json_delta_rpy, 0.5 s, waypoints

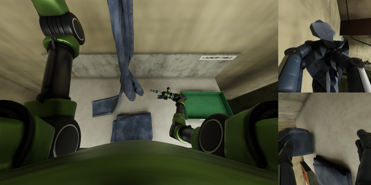R 508 -165 142, 35 74 -57, -9 -58 -81, 126, tips 0 -75 146, 12 74 147, -12 74 147. L 482 69 1237, 34 -80 50, -92 -39 0, 0, tips 0 8 142, 12 -10 145, -12 -8 144. Base. Head 0 63. Camera 99 0 984, 45 0 -89, 0 -100 0

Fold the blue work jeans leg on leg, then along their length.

{"right": {"position": {"x": -0.2, "y": -0.1, "z": 0.1}, "thumb": {"thumb_x": 0.0, "thumb_y": 0.3, "thumb_z": -0.1}, "index": {"index_x": 0.0, "index_y": -0.1, "index_z": 0.1}, "middle": {"middle_x": 0.0, "middle_y": -0.3, "middle_z": 0.1}}, "left": {"position": {"x": -2.6, "y": -2.1, "z": 24.4}, "rotation": {"roll": -2.1, "pitch": -0.8, "yaw": 0.8}, "thumb": {"thumb_x": 0.0, "thumb_y": -16.5, "thumb_z": -8.7}, "index": {"index_x": 0.0, "index_y": 14.4, "index_z": -6.8}, "middle": {"middle_x": 0.0, "middle_y": 12.4, "middle_z": -5.3}}, "base": {"forward": -0.1, "left": 0.0, "turn_left": 0.0}}
